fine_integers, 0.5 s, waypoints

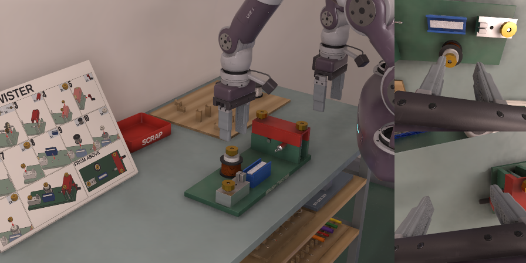R 224 -312 139, 0 0 -100, 37 93 0, 94. L 427 -56 140, -1 1 -100, 49 87 0, 46. Base. Camera 194 1313 790, 21 -88 -43, -97 -23 2
22450,-31229,13898,-5947,-30828,-29,9400,42680,-5562,14035,-7952,-30308,-62,4636,0,0,0

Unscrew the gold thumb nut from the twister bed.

22421,-31214,13884,-5946,-30825,-31,9400,43532,-7981,10295,-9785,-29907,51,4636,-2,-3,3
